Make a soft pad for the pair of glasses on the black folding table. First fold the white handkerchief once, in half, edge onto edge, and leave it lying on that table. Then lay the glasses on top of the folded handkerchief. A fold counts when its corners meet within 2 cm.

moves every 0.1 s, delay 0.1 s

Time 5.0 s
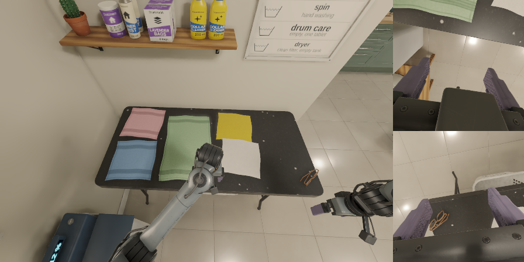C555 R628667274500600500400500504094e648569210 L515668307500600500600500496094e460641241

hold
B501496498
B503484492
B505469485
B507456480
B508448476
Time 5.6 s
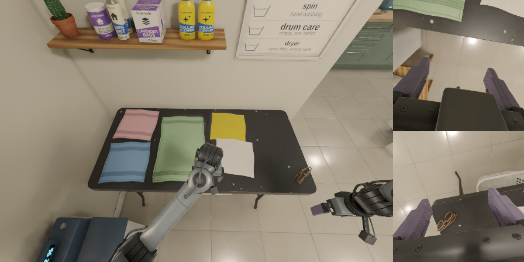C555 R628667274500600500400500504094e646569211 L514668307500600500600500496094e457642241

B509445474
B508446474
B506453478
B504465483
B502479490
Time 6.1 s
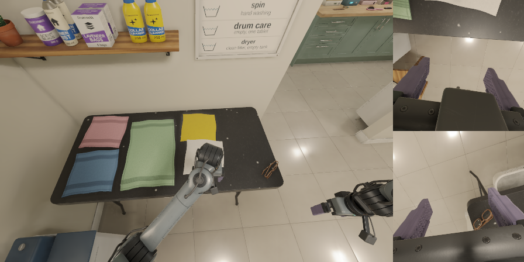C555 R629667274500600500400500504094e646569211 L515668307500600500600500496094e457641241

hold
hold
R489501508502496499500 L494500506502504501500 B500500500
R485499516504492498500 L494499510504507501500
R491498513 L498499508503505501500
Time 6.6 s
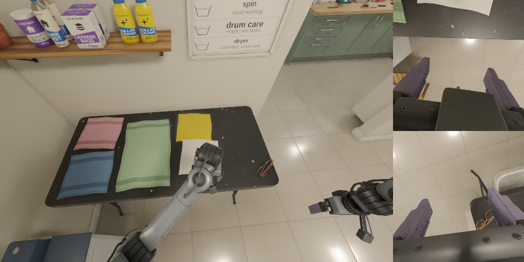C555 R626667276501600502400501500094e648569211 L513668309499600502600501492094e460641242

R495500504501498500500 Le502501496
R498501499501499500495 L499500500501501500495
R492500508503496499500 L497499505503505500500
R479499522506490498491 L492499514506510502491
R471498531508486497500 L488498520508513503500
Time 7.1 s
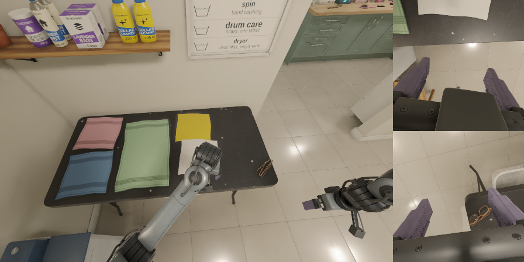C555 R621667281502600507400503492094e647569214 L512668312498600507599503484092e459642241

R470498530508485497488 L487497521508515503497e492502501
R470498529508485497500 L489498520508515502500e493502499
R470498530508485497497 L489499520509514502497
R469498531509485497500 L488498521509514502500
R468499531509485497496e490497526 L488497522509515502496
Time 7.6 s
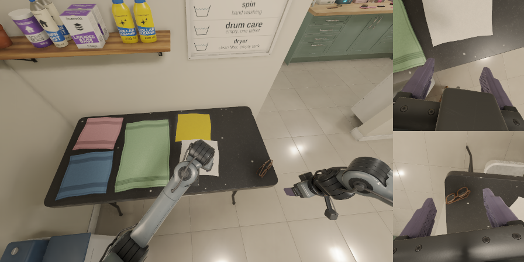C555 R604666298504597523407512465079e644569227 L505667323497597524590513458079e454642242

R467498532508485497500e488497529 L488497522509515503500
R467497533508486497500 L488497522508514503500
R467498531504486498500 L488498520504514502500
R469499527499485498495 L489499517499515502495
R470498527496484497500 L491499516496516503500
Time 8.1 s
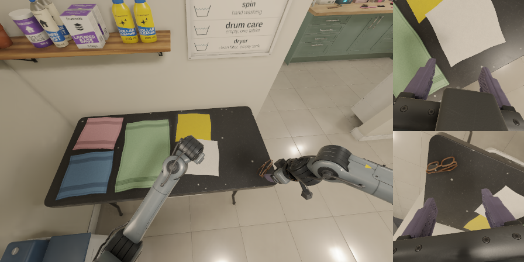C555 R586665315500594535422522442070e636568243 L498665334502594535574523437070e449642244

R469498527494484497500 L490498516494515503500
R468499527494484498500e467494538 L489498516494515503500
R468499527494484498495 L489499515494515503495
R469499528494485497500 L489499515494515504500
R468499528494485497500 L489499516494515504500
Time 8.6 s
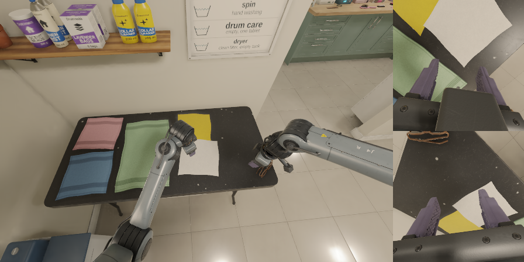C555 R569665330496597523445517419065e619566263 L493665343505597523550518415065e457638250

R467499528494484497500 L488498517494515503500
R468499527494484497495 L488498517494515503495
R468499527494485497500 L488498517494516503500
R469499528494485497497 L488498516494516503497
R471499526494486497500 L489498515495514503500
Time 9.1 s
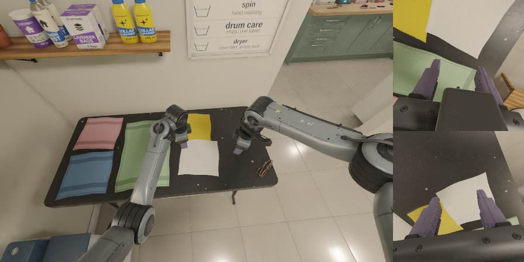C555 R551664346496599510472509404057e592567279 L486664353504599510521509403057e459627262

R476499522495488497500e434506510 L490499513496511503500
R480500519496490498500e435510504 L491499511496510502500
R482500517497491498500e433521498 L492499510496509502500
R482499515498492499500e446521494 L493498510497508502500
R488497509499495500500e473511495 L495499506498505501500
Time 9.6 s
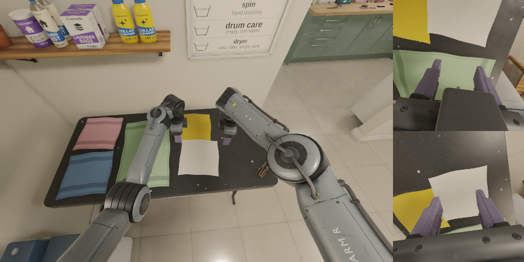C555 R538664357499600501494501400057e555573284 L481663359500600501500501400057e457615273

R498498503e494501499
hold
hold
hold
R501502501 L500502500
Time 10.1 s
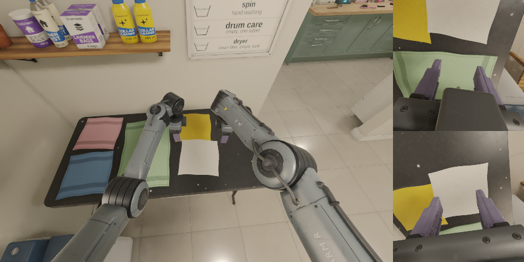C555 R536664358499600500497500400057e548576282 L480663360500600500497500400057e456611275

R501506500e499507500 L500507500e500508499
R500512500e500512500 L500512500e500514499
R500517499e500516500 L500516499e500518500
R500520500e499519500 L500520500e499519500
R500524500e498523499 L500524500e499519500
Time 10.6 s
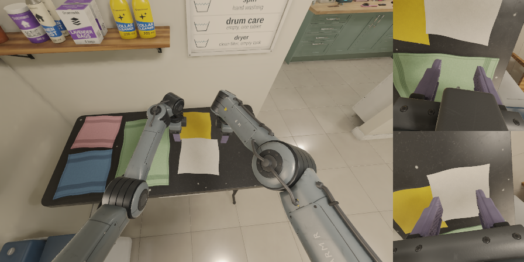C555 R536664358499600500497500400057e548575282 L480664360500600500497500400057e456611275

R500522500e498521499 L500522500e499518500
R499518500e499517500 L500518500e499518500
R500516501e500517500 L500517500e499519500
R500519500e500519500 L500519500e499520500
R500521500e500520500 L500521500e499520500
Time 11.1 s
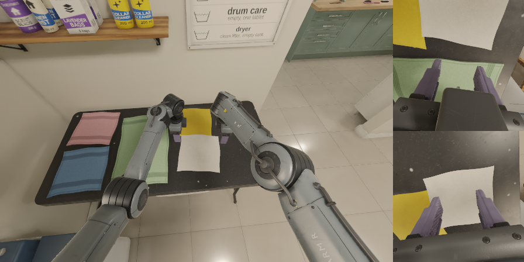C555 R536665358499600500497500400057e548576282 L480665360500600500497500400057e456611275

R500519500e500519500 L500519500e500520500
R500519500e499519500 L500519500e500520500
R500519500e500519500 L500519500e500519500
R500519500e500518500 L500519500e500519500
R500518500e500518500 L500518500e500519500
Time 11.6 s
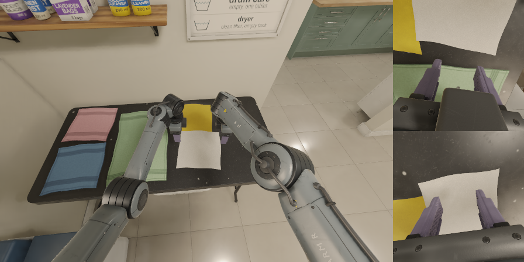C555 R536665358499600500497500400057e548576282 L480665360500600500497500400057e456611275

R500518500e499519500 L500519500e500519500
R500518500e499518500 L500519500e499519500
R500519500e500519500 L500519500e499519500
R500519500e500519500 L500519500e500519500
R500519500e500519500 L500519500e500519500
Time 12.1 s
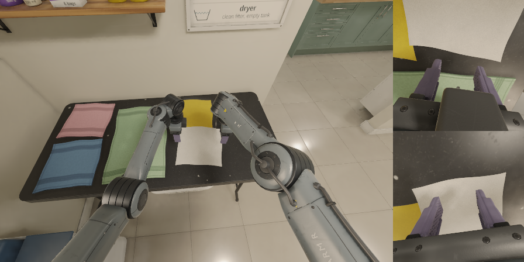C555 R536665358499600500497500400057e548576282 L480665360500600500497500400057e456611275

R500518500e500518500 L500518500e500519500
R500518500e500518500 L500517500e500519500
R500518501e500518500 L500518500e500519500
R500519500e500518500 L500519500e500519500
R500518500e500517500 L500518500e500519500
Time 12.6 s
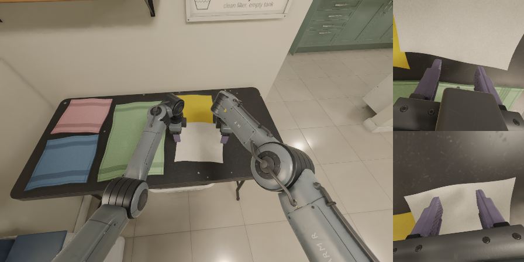C555 R536665358499600500497500400057e548576282 L480665360500600500497500400057e456611275

R500514500e501514501 L500513500e500518500
R500507500e501509501 L500508500e501513500
Re500503500 Le500505501
hold
R500501500
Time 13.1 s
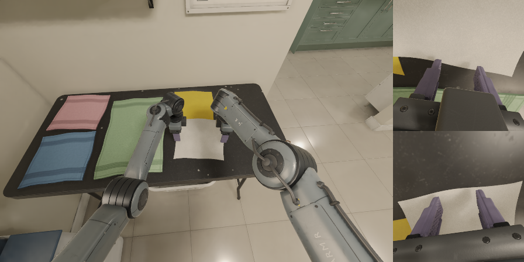C555 R536663358499600500497500400057e548575282 L480663360500600500497500400057e456612275

hold
hold
L500500500
Re500500500 L500499500e501504500
R500499500e502501501 Le502508500
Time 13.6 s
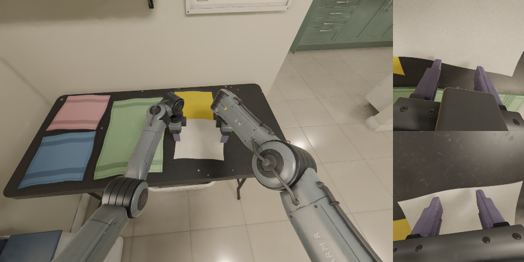C555 R536663358499600500497500400057e548575282 L480663360500600500497500400057e456611275

Re503501501 Le502511500
Re503502501 Le503513501
Re502504501 Le503514501
R500500500e502504501 Le503513501
R500501500e501503500 L500500500e502509501
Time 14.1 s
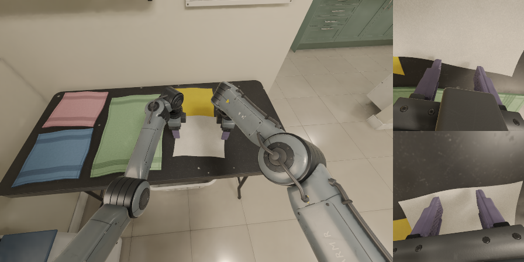C555 R536656358499600500497500400057e550569283 L480655360500600500497500400057e457610275

R500501500e501503500 L500501501e501506501
Re500501500 Le500503501
hold
hold
hold
R500509502500500499500 L499510500
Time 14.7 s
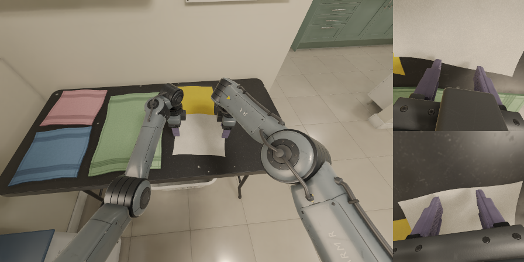C555 R536653358499600500497500400057e550567283 L480653361500600500497500400057e458610276

R499517503 L498518500
R497516500 L498516500500501500500
R499510499 L500510500
R500506501 L501507501
R500505500 L501505501
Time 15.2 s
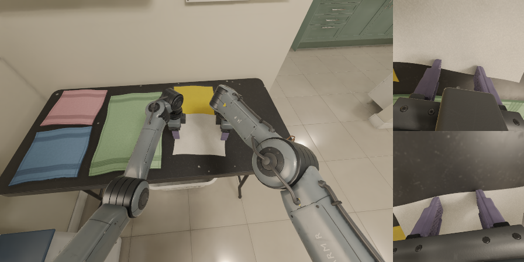C555 R536659359500600500497500400057e547573283 L480659361500600500496500400057e457611275

hold
R500502500 L500502499500500500497
R500502500500500500497 L500502499500500500496
R500501499500500500496 L500502499500500500509
R500502499500500500509
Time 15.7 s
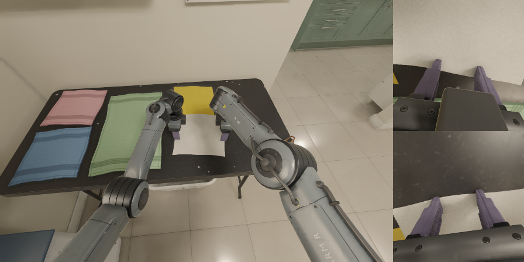C555 R536660359500600500497500400057e547574282 L480660361500600500496500400057e456611275

hold
hold
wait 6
R499502499500500500490 L499503499500500500490
R499502499500500500490 L499504499500500500490
R499502499500499500490 L499504499500499500490
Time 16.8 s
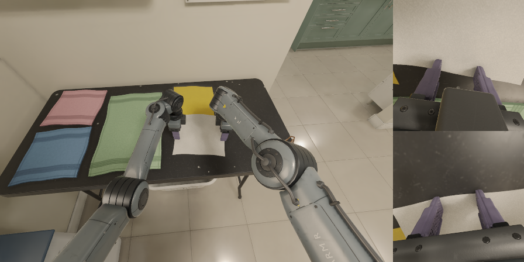C555 R535660359500600500496500400056e547574282 L480660361500600500496500400056e456611275

R500502499
R500502499500500500500 L499504498500500500490
R500502498500501500490 L499504498500500500490
R500502498500500500490 L500504498500500500490
R500502499500500500490 L500504498500500500490
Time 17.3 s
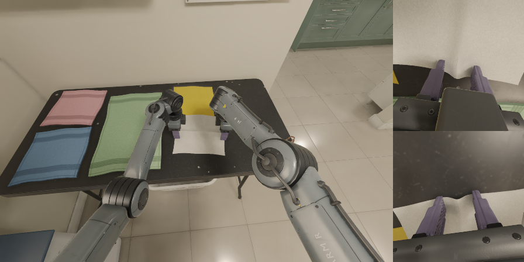C555 R535660359500600500497500400046e547574282 L480660361500600500497500400042e456611275

L500504498500500500490
Re498504499 L499504498500500500490
R500502499500500500490 L500504498500500500490
R500502498500500500490
R501502498500500500490
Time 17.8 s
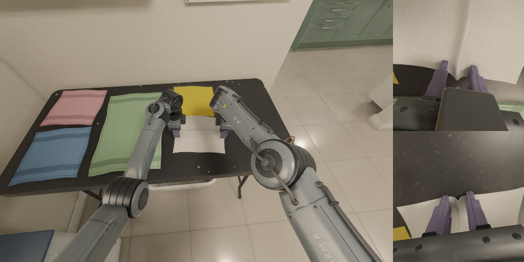C555 R535660359500600500497500400026e547574282 L480660361501600500497500400033e456612275

R501502499500500500490 L500504498500500500490
R500502499500500499491 L500504498500500501490
R500502499500500499492 L500504498500500501490
hold
R501502498500500500495 L500504498500500500490
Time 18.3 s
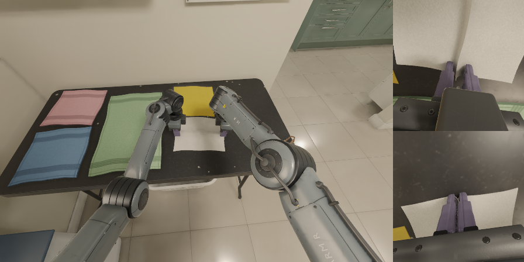C555 R535660359500600500497500400007e547574282 L480660361500600501497501400017e456612275

L500504499499500500492
L500504498499500500492
L500504498500500500495
hold
hold
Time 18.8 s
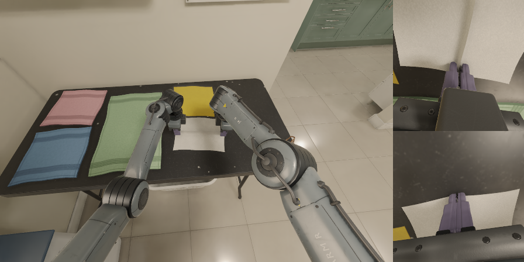C555 R535660359500600501497501400002e547574282 L480660361500600500497500400008e456611275

hold
R500500499 L500502498
R500498499 L500501498
L500501498
hold
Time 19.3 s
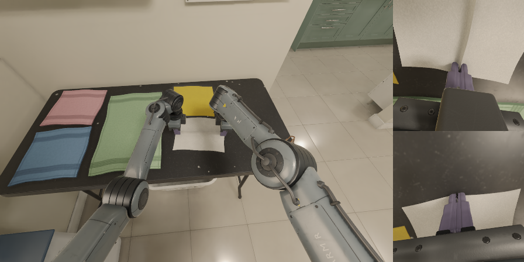C555 R535659359500600500497500400002e547574282 L480660361500600500497500400003e456611275

hold
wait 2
R501490500501500500500 L500490500501500500500
R501478500503500500500 L500477500503500500500
R502468502506500500500 L501467503507500500500
R501463504509499499500 L501463505509500499500
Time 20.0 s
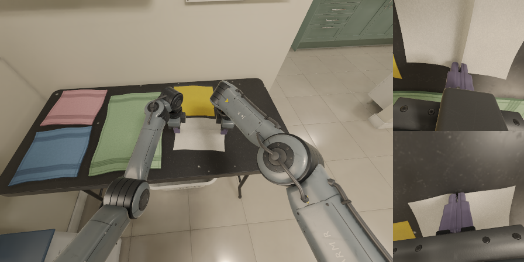C555 R536655359500600503496503400002e551569283 L480655361500600502497502400003e457612275

R500459506512499499500 L500460507511500499500
R499460507513500500500 L499461508513500500500
R499468506511500500500 L500469506512500500500
R500478504508500500500 L500478504508500500500
R500489502 L500488502504500500500
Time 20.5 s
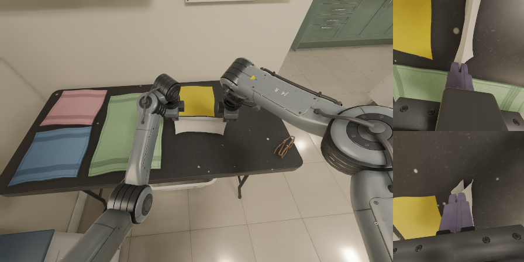C555 R536634362501597524497524403002e570551282 L480634364501597524497524403003e459615272

hold
R500501500500500500500
hold
hold
R500500500
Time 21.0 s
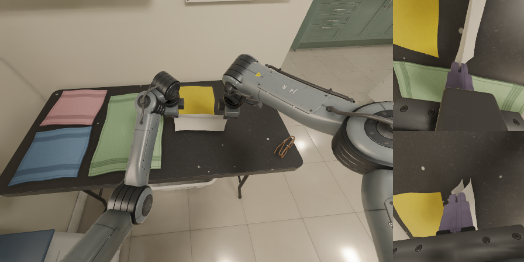C555 R536631362501596527497527404002e573549282 L480631365501596527497527404003e459615272

hold
hold
hold
hold
hold
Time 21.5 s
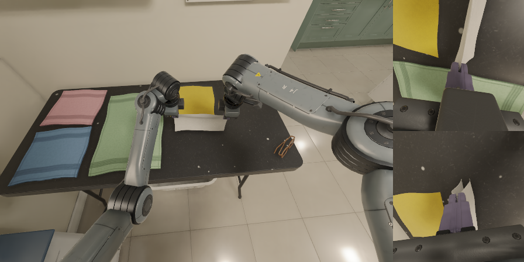C555 R536631362501596527497527404002e573549282 L480631365501596527497527404003e459615272

hold
R500506492505500500500 L499506492505500500500
R500513482510500500500 L499513483509500500500
R500519474512500500500 L499521474511500500500
R499523472513500500500e531504493 L498523472513500500500
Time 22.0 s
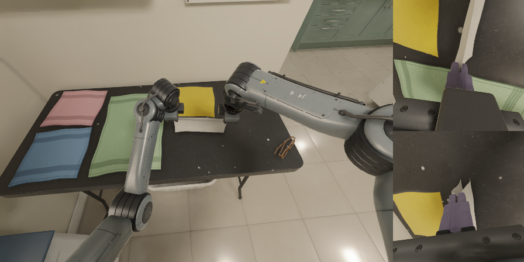C555 R536634359501594534497534406002e581549280 L480634361501594534497534406003e458622267

R498524474513500500500 L497524474513500500500
R499525476512500499500 L498525476512500500500
R499527476512500499500 L499527477512500499500
R499526476512500500500 L499527477511500499500
R499521480510500500500 L499523480509500500500
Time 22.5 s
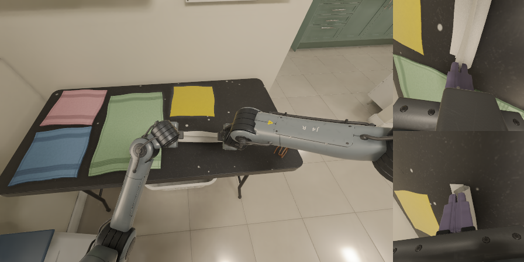C555 R535648344502583556498556417002e593555278 L479647347501583556497556417003e441641247

R499516485507500500520 L499516486507500499520
R500507493 L499508494
Re498498501 L500502498
hold
hold
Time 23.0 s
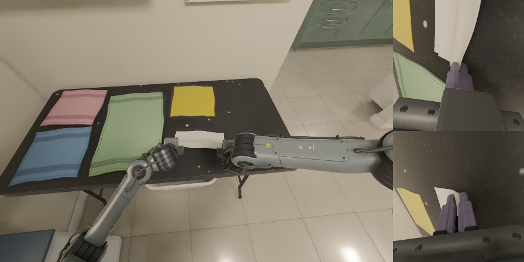C555 R535655337502576564497564424015e595559278 L479655340502577564498564423003e423642242

hold
hold
hold
R500500500
hold
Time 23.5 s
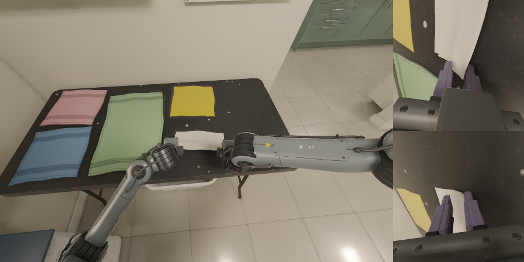C555 R535654338502577564497564423022e595558278 L479654340502577564498564423023e423642242

hold
hold
hold
R500490492 L500490491
R500480483500500499503 L498479484501501501500
R506477482498498497500 L490473486499501501500
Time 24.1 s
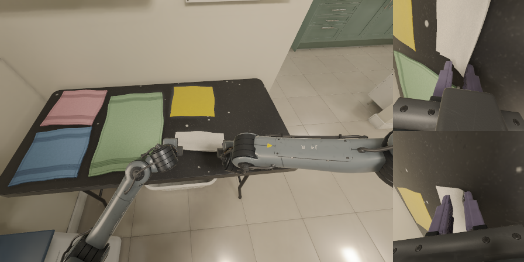C555 R535651335502576564498564424022e595558277 L479651337502577564498564423023e425643240

R513478487495496496510 L477471494497500500500
R522481496493493494500 L467474506496499500500
R529487502490491491517e517482487 L460478516495499501500
R531490505489491490500e513484489 L456479520494500501500
R530490506489491491506e511487490 L457480519494500501500e532482528
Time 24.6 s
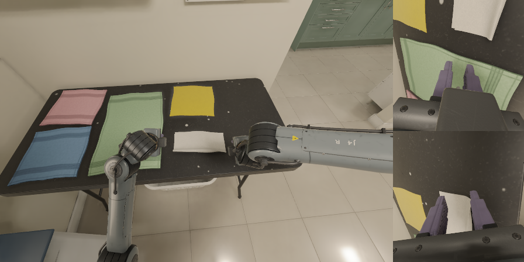C555 R545641331504584554514553417039e603548272 L463637339502581559497559419023e447646237

R531493505489490491500 L466484514495500500500e519484526
R533494505489490490505 L477488510497500500500e507488519
R534495505489490489500 L488493505e501493511
R534497505490490489505 L496498502499499501500
R534499505491490490500e503504499
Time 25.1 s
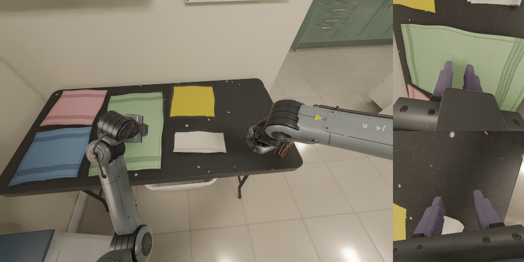C555 R564638334512592538539530413055e607542268 L449631344502584553497553416023e457639248

R534501505490491490504e502507501
R534503505490491489500
R531502506490490490504
R531503505489491491500 L499500500
R531503504488492491503
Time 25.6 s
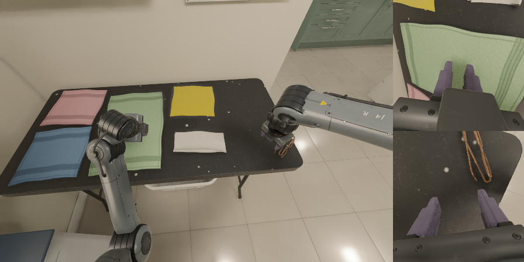C555 R582639337524594523558504419063e607543268 L449631345501585553497553415023e456638248

R531504504487492491500
R529504504488492491500
R523503504491493493500
R517502502493495495500
R509501501496497497500
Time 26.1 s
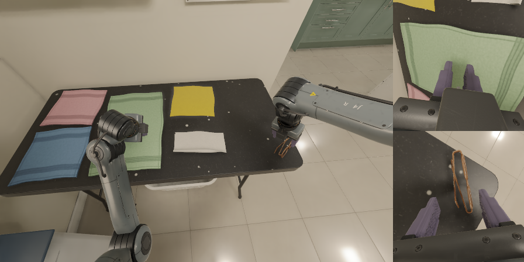C555 R597640339536593507568479430066e599545273 L449631345501585553497553415023e456639248

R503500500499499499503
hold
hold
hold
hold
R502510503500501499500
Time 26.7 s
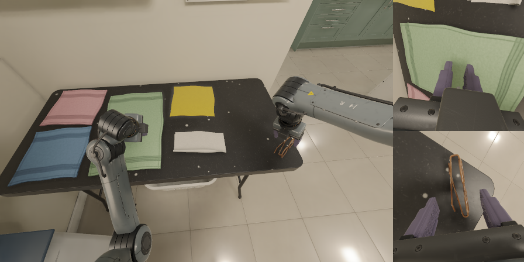C555 R599641339538592506569476432069e598546274 L449631345501585553497553415023e456638248

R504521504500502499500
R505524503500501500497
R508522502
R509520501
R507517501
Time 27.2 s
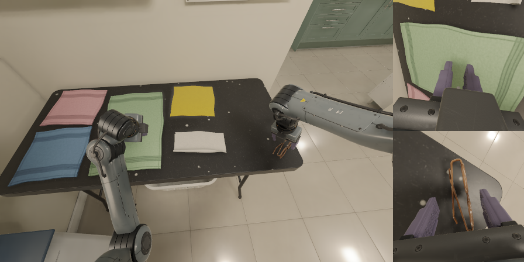C555 R601650341538592505568475431069e596552276 L449631345501585553497553415023e456639248

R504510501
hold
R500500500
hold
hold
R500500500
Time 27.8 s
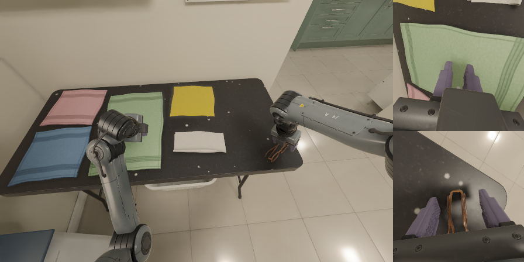C555 R603655341538592505568476431066e597555277 L449631345501585553497553415023e456638248

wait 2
R492499496500502500507
R484497492500504500504
R481498491500504500500
R482501490500503500500
R484502491500503500493
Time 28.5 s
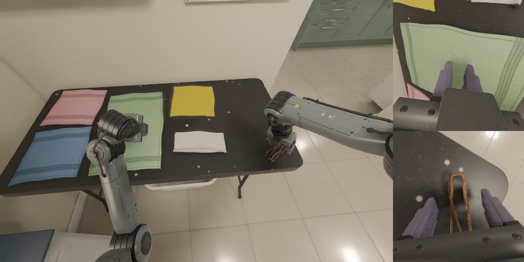C555 R597654338539592504564476427073e596555277 L449631345501585553497553415023e456638248

R487502493500503500500
R492502496
hold
hold
hold
hold
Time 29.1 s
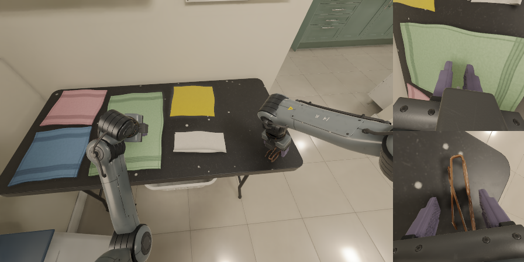C555 R592655335539592503562476425066e595555277 L449631345501585553497553415023e456638248

hold
R500500500500500500496
hold
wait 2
R500500500500500500496
hold
